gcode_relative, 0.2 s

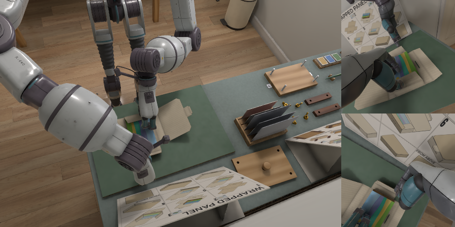R 722 -73 57, -66 3 -75, 75 3 -66, 0, tips 30 54 100, 26 57 153, 8 55 93. L 558 -22 56, -8 -9 -99, -100 -5 9, 31, tips 21 -32 153, 30 -84 154, 6 -84 154. Base. Camera 1029 -132 940, -46 22 -86, 30 95 8

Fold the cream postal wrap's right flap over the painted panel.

T1 G91 G1 X3.3 Y0.3 Z6.4
T1 M100 (index) 0.8 -2.6 -1.5
T2 G91 G1 X0.0 Y0.0 Z0.0 A0.0 B0.0 C0.0 S42.7
M100 (base) -0.4 0.0 0.0
